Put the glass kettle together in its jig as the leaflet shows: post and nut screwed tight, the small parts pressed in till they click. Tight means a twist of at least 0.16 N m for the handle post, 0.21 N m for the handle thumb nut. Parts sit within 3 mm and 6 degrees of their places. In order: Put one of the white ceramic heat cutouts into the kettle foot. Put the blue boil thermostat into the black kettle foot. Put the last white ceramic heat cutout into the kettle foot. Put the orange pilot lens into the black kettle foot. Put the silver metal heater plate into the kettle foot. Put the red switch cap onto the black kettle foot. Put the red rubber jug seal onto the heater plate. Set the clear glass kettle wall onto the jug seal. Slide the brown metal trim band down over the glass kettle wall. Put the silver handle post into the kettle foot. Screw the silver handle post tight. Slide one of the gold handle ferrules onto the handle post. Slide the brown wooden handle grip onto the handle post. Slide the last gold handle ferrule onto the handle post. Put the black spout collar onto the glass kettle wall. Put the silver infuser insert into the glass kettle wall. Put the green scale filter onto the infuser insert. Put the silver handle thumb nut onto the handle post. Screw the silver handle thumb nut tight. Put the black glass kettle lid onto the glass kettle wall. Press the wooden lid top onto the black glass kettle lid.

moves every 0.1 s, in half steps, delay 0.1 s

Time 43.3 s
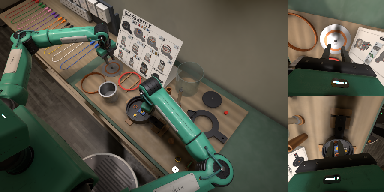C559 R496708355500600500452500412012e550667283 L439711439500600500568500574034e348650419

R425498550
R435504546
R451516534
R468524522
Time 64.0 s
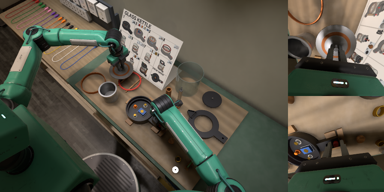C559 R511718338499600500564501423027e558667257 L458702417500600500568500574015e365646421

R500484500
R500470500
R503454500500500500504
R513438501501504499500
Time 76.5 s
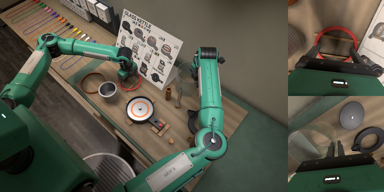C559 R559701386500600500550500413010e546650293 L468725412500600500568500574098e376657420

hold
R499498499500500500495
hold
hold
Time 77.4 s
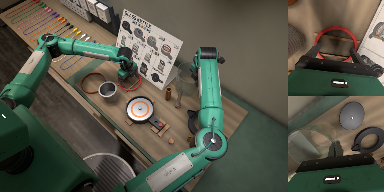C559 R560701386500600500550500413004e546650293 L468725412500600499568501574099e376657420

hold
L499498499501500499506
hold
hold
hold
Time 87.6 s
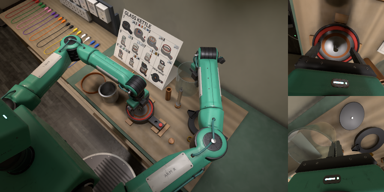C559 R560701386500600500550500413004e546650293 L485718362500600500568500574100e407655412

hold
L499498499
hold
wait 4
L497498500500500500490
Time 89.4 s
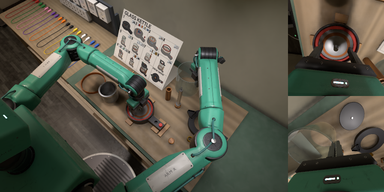C559 R560701386501600500550499413004e546650293 L485715362500600500568500574084e407654412

R497462500 L494454500500498500500
R497450500 L493452504500496500497
R496434502 L489456514500490500507
R494424503 L482466527500484500496
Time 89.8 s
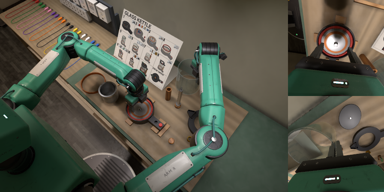C559 R560692386501600499550499413004e545646294 L484706363500600500565500576081e405649413

R493416502 L476478540500476500500
R496418499 L469488553500470500495
R497420497 L466492559500466500500
R498420496 L465496560500464500495
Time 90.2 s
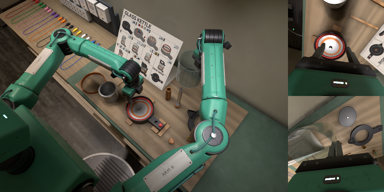C559 R560675386501600500550499413004e543637296 L478703374500600500548500588071e395647417

R497420497 L466498559500464500500
R497420497 L468498560500466500495
R496422496 L468496560500466500500
R494424492 L465496560501464501495
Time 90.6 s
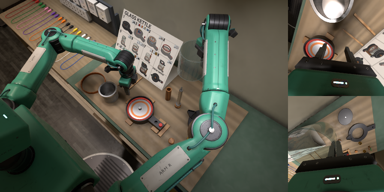C559 R559659386501600500550499413004e540629298 L471703387500600499523501597061e384648419

R482438481 L466494559501464501500
R471452470e509476476 L466494559500464500495e453494506
R458472455e524476451 L466492559500464500500
R446484444e529472437 L468492557500464500496
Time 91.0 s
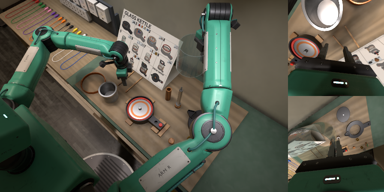C559 R554650381501600500550499413004e543623292 L464702401500600499496501600051e373647421

R442492439e526466434 L468494552500466500500
R440492441e521472440 L465498549501466501500
R440494441e521488448 L459504544500464503500
R439496439e521500451 L457508537496464504500
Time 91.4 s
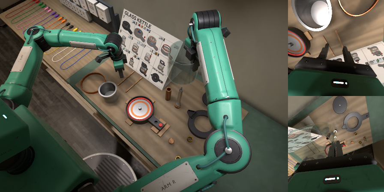C559 R542649368502600500550499413004e548617278 L457702412500600499470501595047e364647421

R440496441e519500457 L454510528496466504500
R439496445e513500463 L454512523496466504503
R436498454e508500474 L451512523496466504500
R432502464e505502486 L450512524495464506496
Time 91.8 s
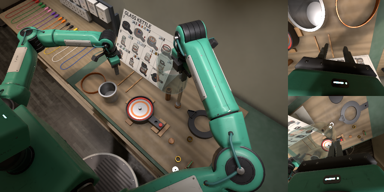C559 R529649357501600500550499413004e551616269 L447705418497600495447503585050e355648420

R429504474e501500496 L450512524495464506500
R426506479e499498504 L451514523495466506500
R430512481e499500507 L451514523495466506500
R433520481503500503500e499504507 L452512521496466507500
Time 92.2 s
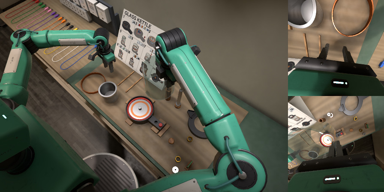C559 R514652352501600500550499413004e551615269 L436708423495599489426504568046e346649419

R443530482e500510508 L452514518496466507500
R451538484e502514510 L451516520496464504500
R456544489e502518513 L452514521496464504500
R457552487e503522514 L452512521495466506500
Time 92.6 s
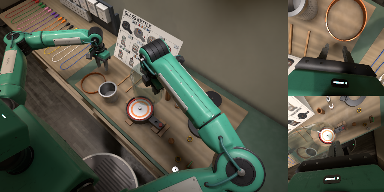C559 R503660350501600500550500413004e551618271 L426711428495599484411502546046e338651417

R460552487e502522516 L458510518496470504500
R463550487e500520514 L465508514497474503500
R469546490 L475506509497482503500
R476540491 L483502506497488503500
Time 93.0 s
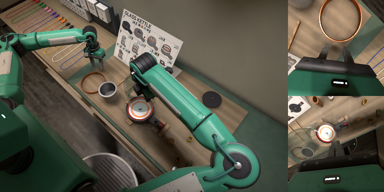C559 R495672348501600500550500413004e551622274 L419714432495598480404501528046e332651415

R486538492 L493500502
R491536495
R496534496
R497534497
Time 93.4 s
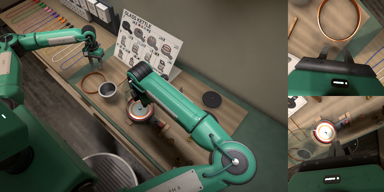C559 R493681347501600500550500413004e552626275 L418714432495598479403501526046e332651415

R499528499
R500522497
R500514497
R499506499
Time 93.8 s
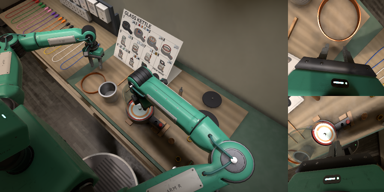C559 R493687347501600500550500413004e553629276 L418714432495598479403501526046e332651415

R499500499
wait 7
R500496497
R500498497
R500500497
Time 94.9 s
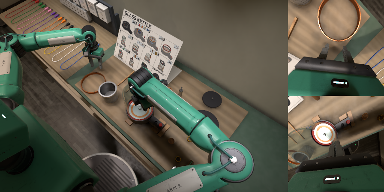C559 R493688347501600500550500413004e553630276 L418714432495598479403501526046e332651415

R500500497
R501502496
R500502497
R500504497
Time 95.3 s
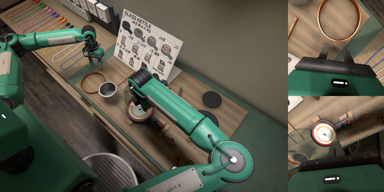C559 R493689347501600500550500413004e553630276 L418714432495598479403501526046e332651415

R499504499
R500504497e499500501
R500504497e499500501
R500504497e500504500
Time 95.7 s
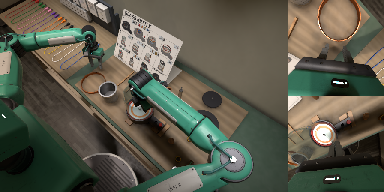C559 R493691347501600500550499413004e553630276 L418714432495598479403501526046e332651415

R499504499e500506500
R499502499
R500504497
R500506497
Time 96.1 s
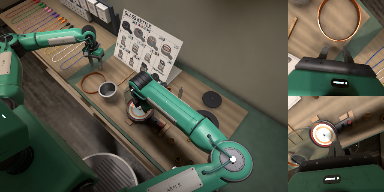C559 R493692347500600500550500413004e553631276 L418714432495598479403501526046e332651415

R500496497
hold
hold
hold
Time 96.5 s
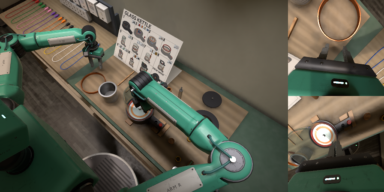C559 R493692347500600500550500413004e553631276 L418714432495598479403501526046e332651415

hold
hold
R500498497500500500518
R500500497
hold
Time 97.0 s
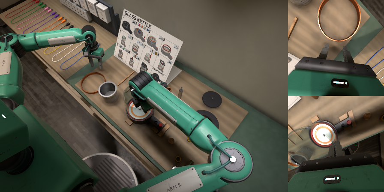C559 R493692347500600500550500413022e553631276 L418714432495598480403501526046e332651415

hold
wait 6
R503494497
R503486497
R500472497
